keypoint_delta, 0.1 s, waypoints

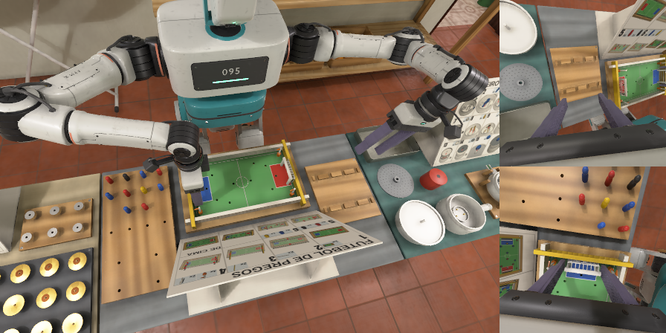R -100 715 294, 0 100 0, -23 0 97, 86. L 401 608 385, -33 94 -8, -92 -34 -22, 76. Base. Camera 747, 7 89 46, 100 -8 0

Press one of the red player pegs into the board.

R499474500 L499500500502501500502500500 B500500500
